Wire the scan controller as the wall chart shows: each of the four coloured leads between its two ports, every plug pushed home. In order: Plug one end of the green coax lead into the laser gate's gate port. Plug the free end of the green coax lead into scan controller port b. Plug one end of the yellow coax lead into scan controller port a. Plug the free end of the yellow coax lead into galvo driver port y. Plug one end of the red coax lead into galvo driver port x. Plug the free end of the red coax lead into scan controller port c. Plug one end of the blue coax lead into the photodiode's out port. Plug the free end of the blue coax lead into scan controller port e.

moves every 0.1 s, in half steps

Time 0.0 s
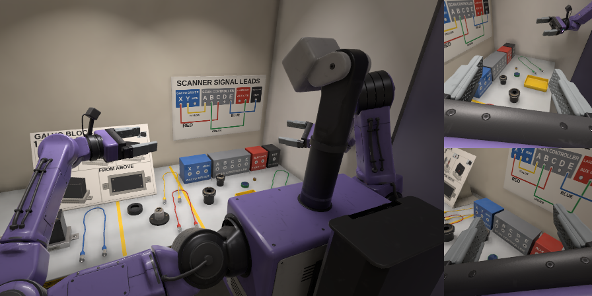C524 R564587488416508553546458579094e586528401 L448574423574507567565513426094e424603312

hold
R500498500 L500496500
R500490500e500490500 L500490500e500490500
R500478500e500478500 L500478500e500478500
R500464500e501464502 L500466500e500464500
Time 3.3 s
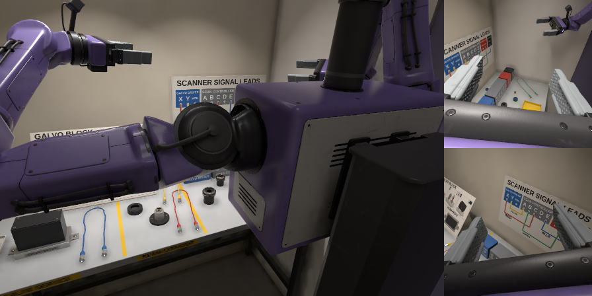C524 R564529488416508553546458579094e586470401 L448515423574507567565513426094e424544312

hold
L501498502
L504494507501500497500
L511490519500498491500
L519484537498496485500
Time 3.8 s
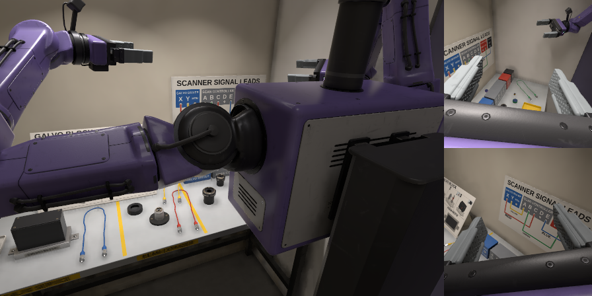C524 R564528488416508553546458579094e586470401 L449514424574505567566512426094e424544312

L527480556496494477500
L532478576493490472500
L535482593489486465500
L536494611485478462500
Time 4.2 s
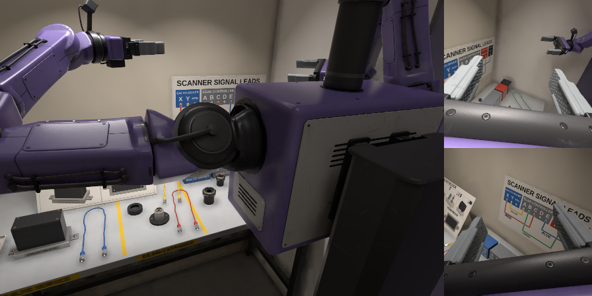C524 R564528488416508553546458579094e586470401 L454511436571496570570498429094e422538317

L532512625479472459500
L528536634471464461500
L522566639463458464500
L516598636457450469500e499438579
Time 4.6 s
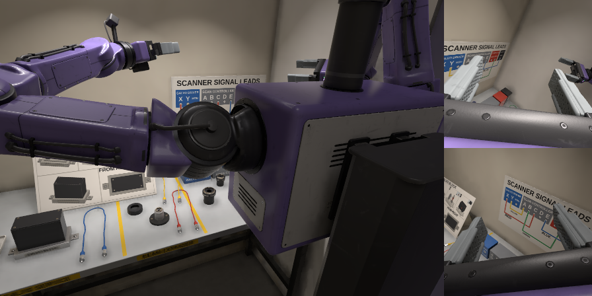C524 R564528488416508553546458578094e586470401 L459516458556495583579472445094e420528327

L509628624451446475500e505434582
L501654606446442482500
L494676582440440493500
L487688554438440501500e521448585
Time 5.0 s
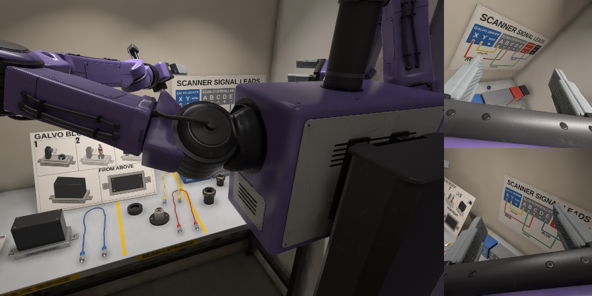C524 R564528488416508553546458578094e586470401 L459539475529517594587453482094e421518341

L481688527438442508500e523454581
L478680501440446511500
L476664482443454514500
L477640467451460514500e525472560
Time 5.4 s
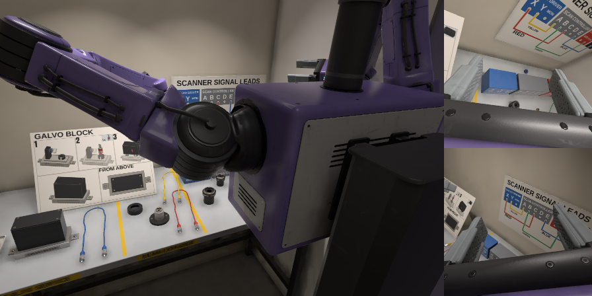C524 R564528488416508553546458579094e586470401 L456567477501547588589459521094e425512353

L477612465458468515500e522478550
L483584466468476513500
L488554475478484510500
L494530485
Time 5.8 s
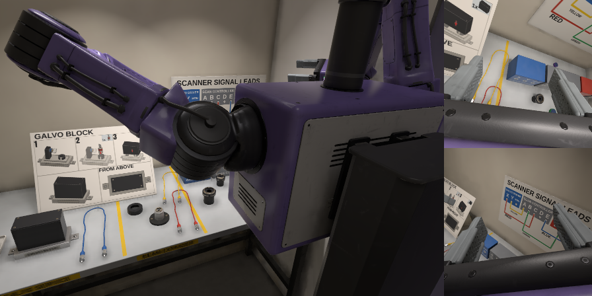C524 R564528488416508553546458579094e586470401 L453581472486561578587470539094e428509360

hold
L499502498498498501500
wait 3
R500500500
R495508503497500499500
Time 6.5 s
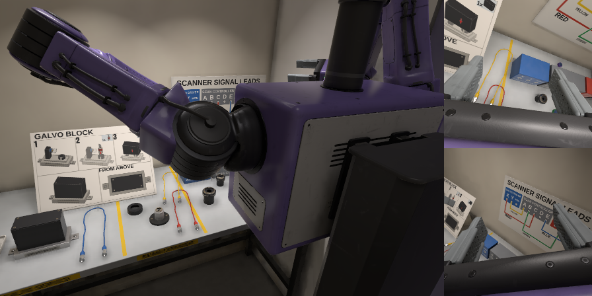C524 R564528488416508553546458579094e586470401 L452582472485562577587471541094e428508361

R485522506489500497500e500502509
R472544511481498495500e498504517
R458566515471498489500e499506526
R444592518462498485500e498510536
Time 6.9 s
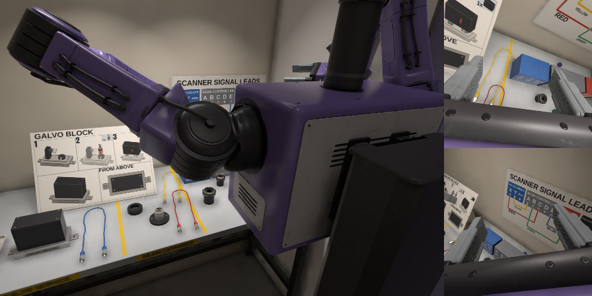C524 R561532489416513552545462581094e586470403 L452582472485562577587471541094e428509361

R431614516456498479500e495514544
R419634512451498475500e495518551
R410650501448498470500e493522557
R406660489450500464500e494526561
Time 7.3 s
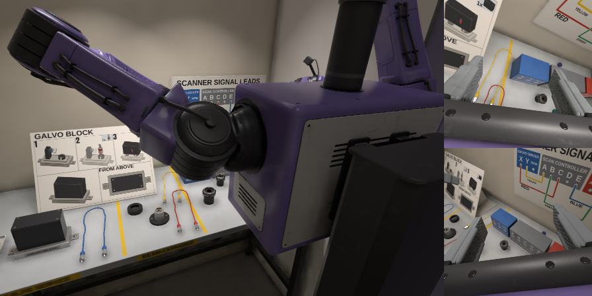C524 R548553492418537544539481590094e586473412 L452582472485562577587471541094e428509361

R403664479451500459500e493528564
R405658471458500455500e494532566
R407646466465500455500e497536566
R408630465473502458500e497540564
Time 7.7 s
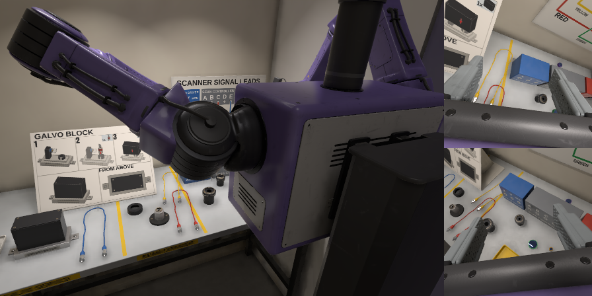C524 R533579488429564531537495593094e585478422 L452582472485562577587471541094e428508361

R411610466482504460500e499542563
R415588472489508465500e500544560
R419564479497510470500e501542555
R426542487502512476500e501542550
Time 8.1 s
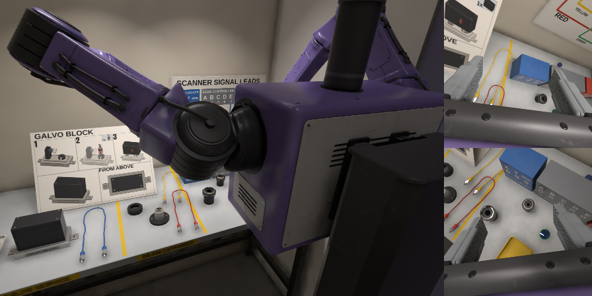C524 R519595484445579527539496592094e585485432 L452582472485562577587471541094e428508361

R433524495505514481500e502540545
R441508501508516486500e504536539
R450500505508516491500e505534534
R459492509509514495500e504528528
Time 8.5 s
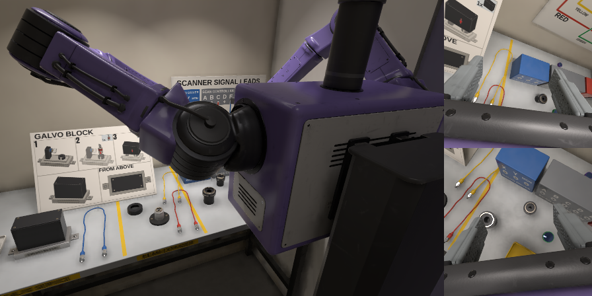C524 R509598483455583534545488589094e585491439 L452582472485562577587471541094e428508361

R469490511508514498500e503522521
R478490510506510499500e502516515
R487494505e500510509
Re502506503
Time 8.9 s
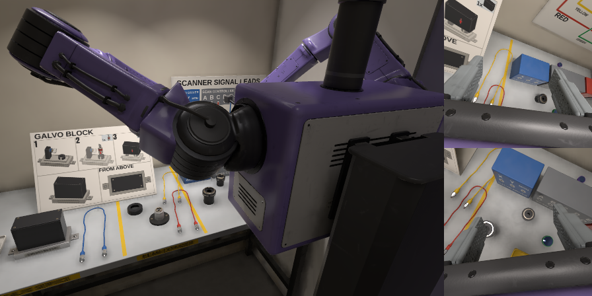C524 R505597485458582539550485585094e586494442 L452582472485562577587471541094e428508361

hold
hold
hold
hold
B503500496
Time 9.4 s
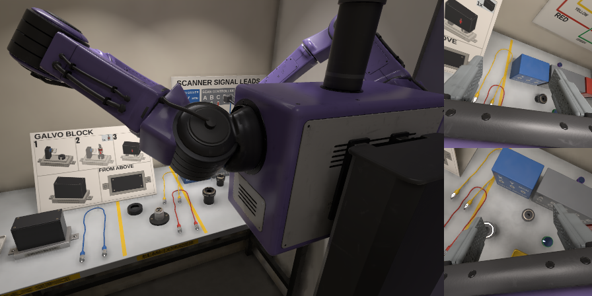C524 R504596485458582539550485585094e586494442 L452582472485562577587471541094e428509361

B512500483
R501500502 B525499464
R502504508 L502504508 B537498446
B543498438
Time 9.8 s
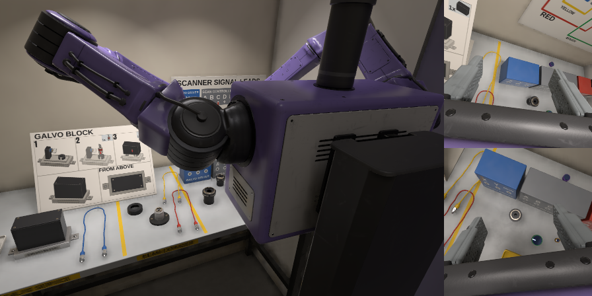C524 R513595495462582543557484580094e591494447 L460581486491562578590471533094e427509379

R504506511498502501500 L505506513 B542498441
B534499452
B521499470
R498492485502500499500 L498492485
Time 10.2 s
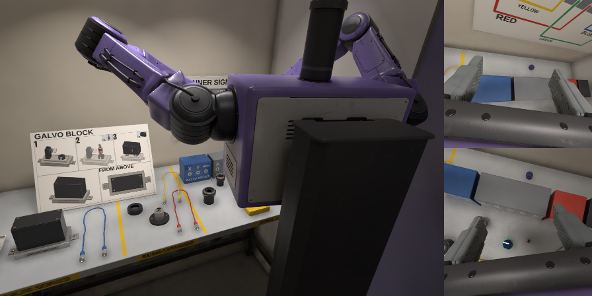C524 R530597515468582547568485572094e599494454 L476583514502563578593471521094e428509409

R495492487 L494492485
hold
hold
R501504506 L501504506
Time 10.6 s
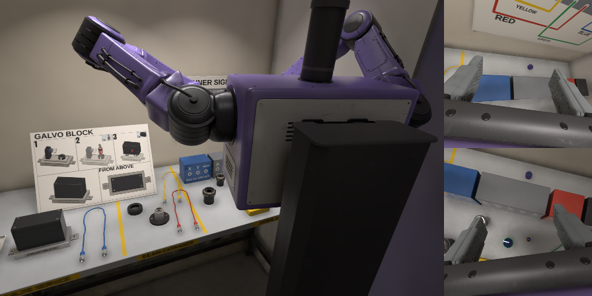C524 R529596513469582548568484572094e599494454 L475581511502562579593471521094e428509409

hold
hold
hold
hold
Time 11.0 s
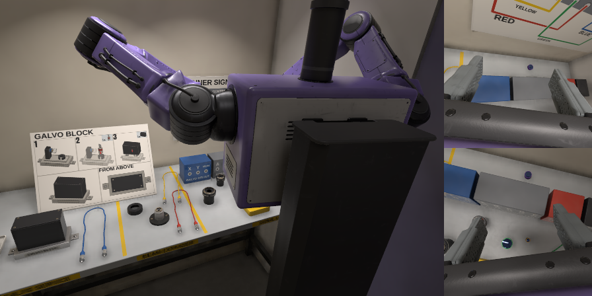C524 R529596514469582548568485572094e599494454 L476582512502562578593471521094e428509409

hold
hold
hold
hold
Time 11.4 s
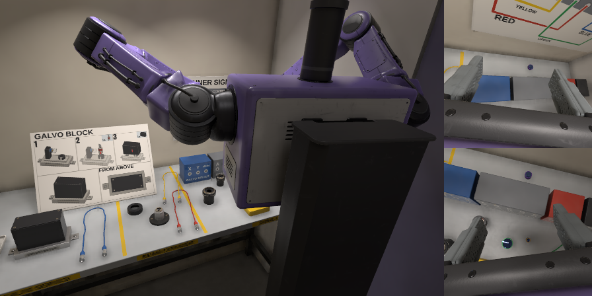C524 R529596514469582548568485572094e599494454 L475582512502562578593471521094e428509409

R494508494501500502471 L502498499500500500460
R485518490499500503500 L502500499500500500460
R469540486501498506500 L506500499498500501460
R452560481501496511500 L509500500497500502478
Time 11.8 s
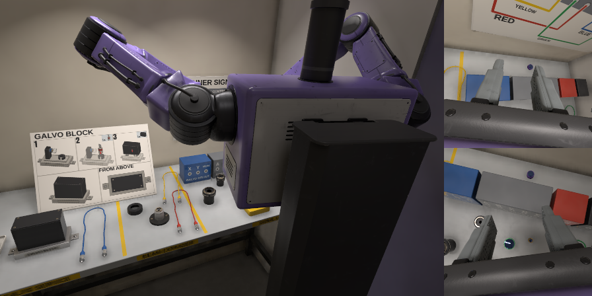C524 R527599513467582548568485572065e598496455 L476582512502562578593471521039e428509409

R438582473501496513500 L512500500
R428594467502496515500 L513500502496500505500
R424600463501496518500 L514500501
R421602462504496519500 L514500501496498505500
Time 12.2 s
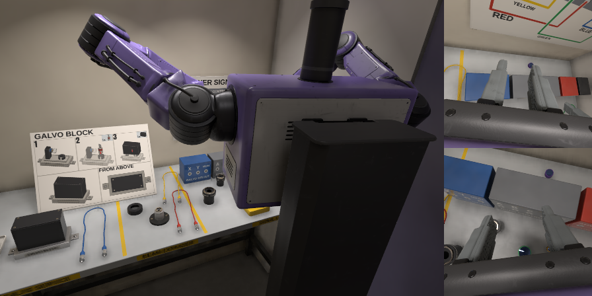C524 R517613508461579547567490573065e596510463 L478582512501564577594474521032e430507411

R423600461504496519500 L513500499495498503500
R425596462503496517500 L513500499
R436584465502496515500 L512500500497500502500
R448570470501498513500 L509500500498500504500
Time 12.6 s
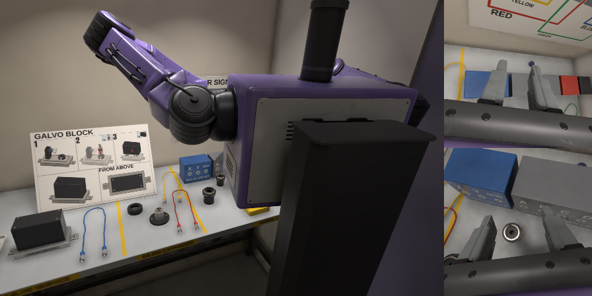C524 R505628502453574547566495575065e592530468 L480582512499566575594475523032e432505413

R463548480 L507500500
R476532486501498506500
R487516494
R495508496 L502500499
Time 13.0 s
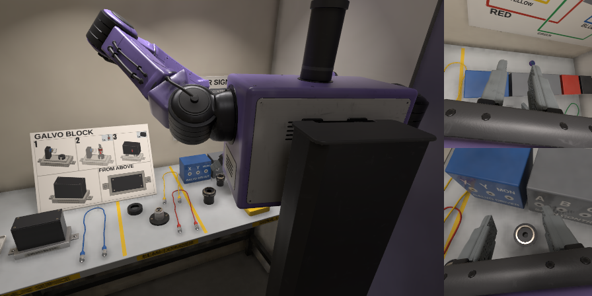C524 R500635499449572547566498575065e591539468 L481582512498566575595477523032e433505414

hold
hold
R501512502
R500528507
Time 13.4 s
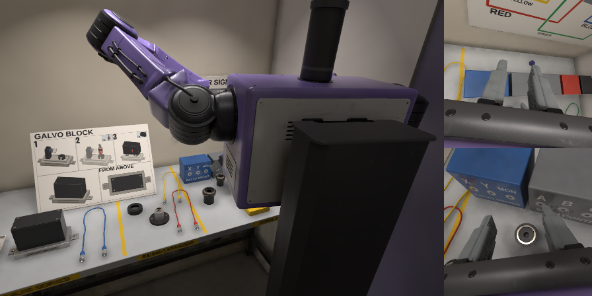C524 R499635499449572547566498575065e591540468 L481582512498566575595477523032e433505414

R500552512
R500570516
R500580512e487568489
R501580506e488568486
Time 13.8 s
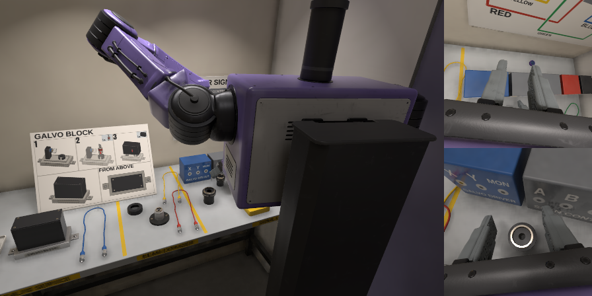C524 R499645501449572547566498575065e589548468 L481582512498566575595477523032e433505414

R502564499e489556488
R502546499e492544491
R501524497e497524495
Re496510498
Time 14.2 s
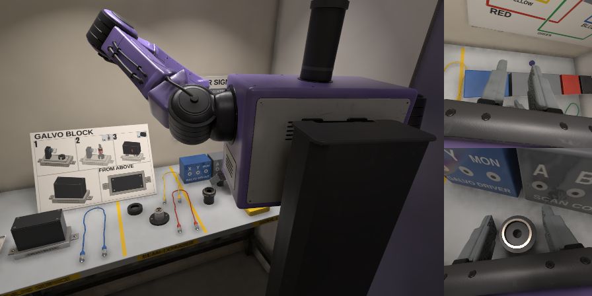C524 R499654502449572547566498575065e588556466 L481582512498566575595477523032e433505414

hold
hold
R500500500
R500500500500500500460
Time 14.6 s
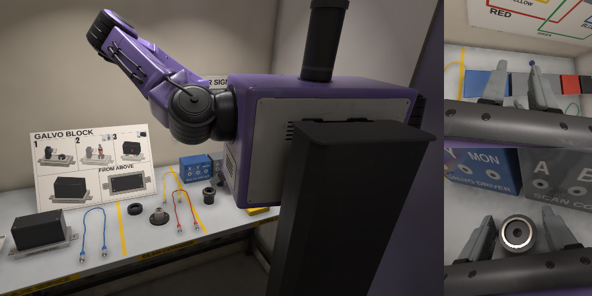C524 R499654501449572547566498575065e588556466 L481582512498566575595477523032e433505414

R500500500500502500460
R500500500500502500460
R500500500500500500490
R500500500500500500490
R500500500500500500490
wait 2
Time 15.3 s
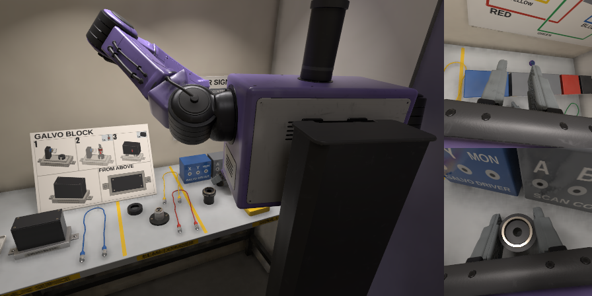C524 R499654501449572547566497575043e587556466 L481582512498566575595477523032e433505414

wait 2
R497492495
R492486486
R480486470
R471492454
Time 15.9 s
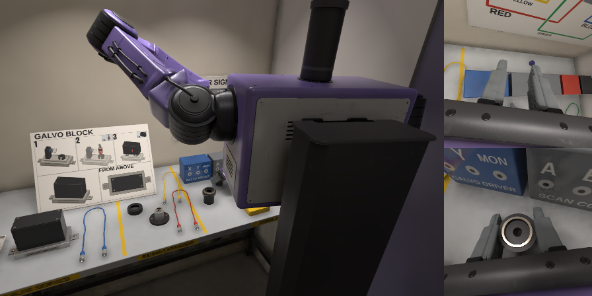C524 R498653499449572547566498575043e587555466 L481582512498566575595477523032e433505414

R469498451
R474504459
R485508474
R492512486
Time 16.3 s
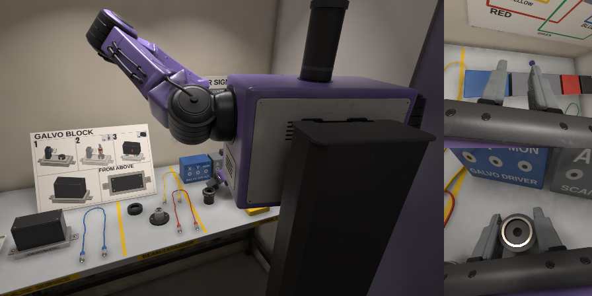C524 R494653493449572547566497575043e583555465 L481582512498566575595477523032e433505414

R497510495
R499506498
hold
hold
R502502499500500500515
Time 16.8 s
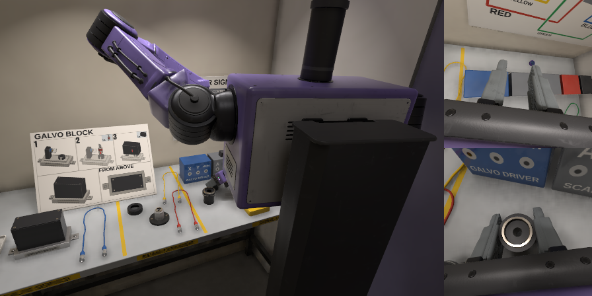C524 R494654492449572548566497575043e583557464 L481582512498566575595477523032e433505414

hold
hold
hold
R500492500
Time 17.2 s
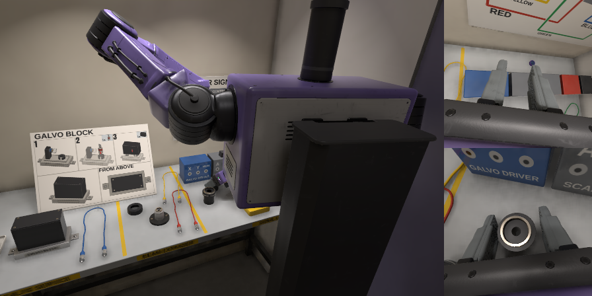C524 R494655492449572548566497575058e583557464 L481582512498566575595477523032e433505414

R499478498
R499454498
R501426497
R505412497500498500474 L502500499500500500503
